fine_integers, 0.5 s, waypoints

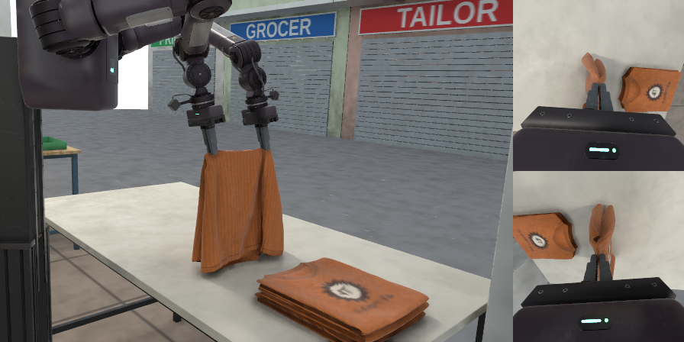R 397 39 351, 23 1 -97, -57 81 -13, 4. L 563 164 351, 23 1 -97, 58 -81 13, 3. Base. Camera 355 -1239 524, 13 98 -18, 99 -12 5
39717,3938,35080,-9027,27715,-927,400,56296,16407,35077,29074,9544,3517,318,0,0,0

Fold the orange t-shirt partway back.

37259,7590,31164,-9154,28198,-806,0,53883,20075,31110,29226,9531,2778,557,-10,-15,-5
